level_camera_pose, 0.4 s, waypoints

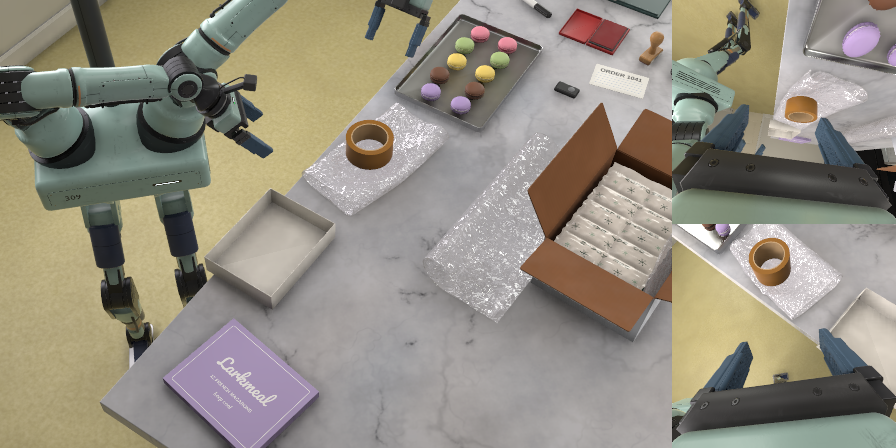R -153 1336 1269, 58 80 15, 25 1 -97, 94. L 123 1333 1538, -36 76 -54, 83 0 -55, 94. Camera 2392, 0 79 61, 100 0 0
R462834567558580515525501403094 L531833635464576446583500445094

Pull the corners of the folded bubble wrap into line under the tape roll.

done
